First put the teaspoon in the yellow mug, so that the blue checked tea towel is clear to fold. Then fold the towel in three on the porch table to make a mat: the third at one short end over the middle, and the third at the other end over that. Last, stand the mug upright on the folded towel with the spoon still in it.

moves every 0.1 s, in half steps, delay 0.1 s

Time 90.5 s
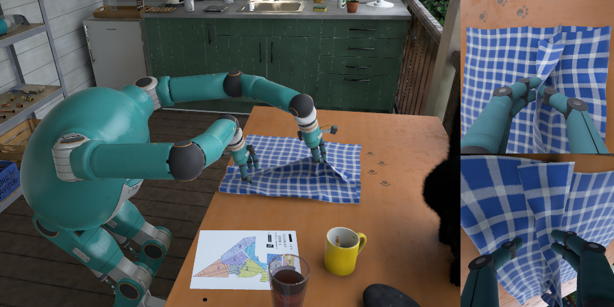C531 R508687538533591527518466592044t500469646i512530646m488530646e465621454 L566674539534592520481527406000t500505643i512499645m488498644e498623584

R528500499504500493500t500498500i500502501m500502501
R543500496507500492500i500502500m500502500
R557498497510500490500t500497500i500502500m500502500
R562498495511500488500
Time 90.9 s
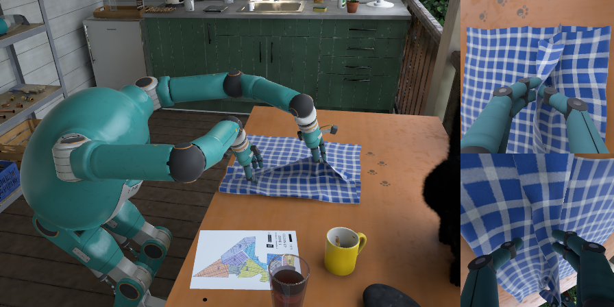C531 R516686538537588530516462591047t500467646i512531647m488532647e465624453 L566674539534592520481527406000t500505643i512499645m488498644e498623584

R562498495509500487500t500498500i500502500m500502500
R557500497509500487500
R552500501508500489500e503508506
R544502508505502491500e506504517
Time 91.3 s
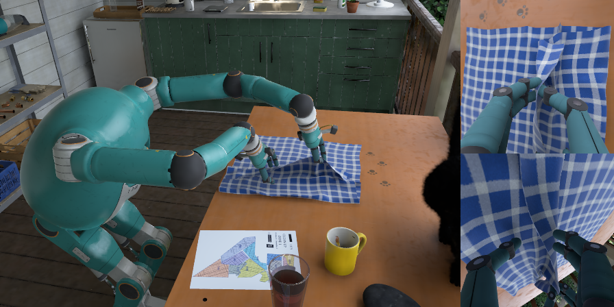C531 R529686537545582537512454588051t500465646i512533647m488533647e466627453 L566674539534592520481527406000t500505643i512499645m488498644e498623584

R536502513501502494500
R532502517500500496500
R527504517499500497500
R520504522499502497500
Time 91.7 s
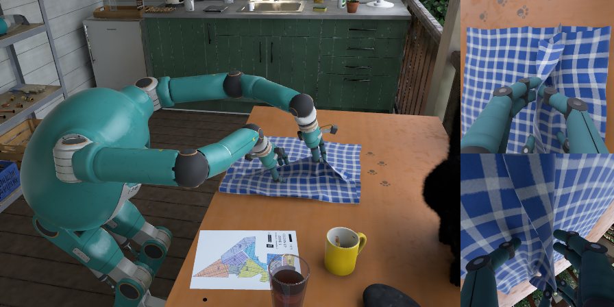C531 R537687540548579537511453587051t500465646i512533647m488534647e468629459 L566674539534592520481527406000t500505643i512499645m488498644e498623584

R515500527
R510500528
R507500529
R505500523
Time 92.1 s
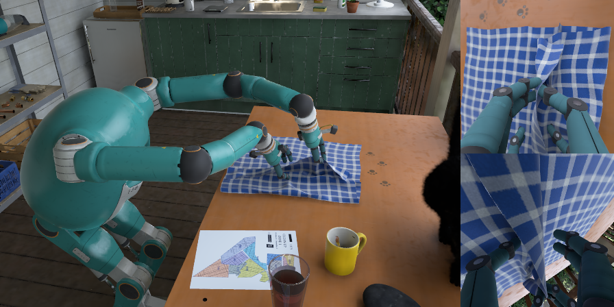C531 R540687546549579536511453587051t500465646i512533647m488534647e469630465 L566674539534592520481527406000t500505643i512499645m488498644e498623584

R504500518
R501500510
hold
hold
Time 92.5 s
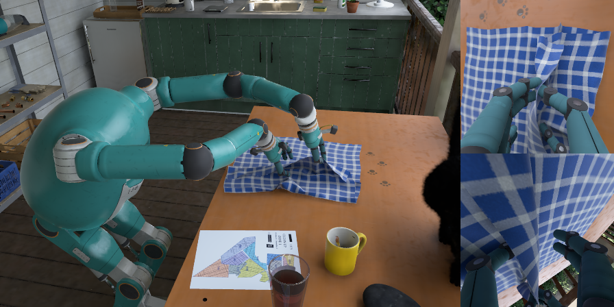C531 R541687549549579536511453587051t500465646i512533647m488534647e469630468 L566674539534592520481527406000t500505643i512499645m488498644e498623584

hold
hold
hold
R501498498
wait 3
R492500502
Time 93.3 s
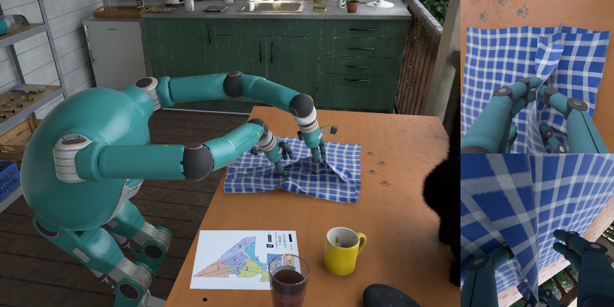C531 R541687549549579536511453587051t500465646i512533647m488534647e469630468 L566674539534592520481527406000t500505643i512499645m488498644e498623584

R484498505501498503500
R476496507
R468496508500498504500t500501500
R464498508501498507500
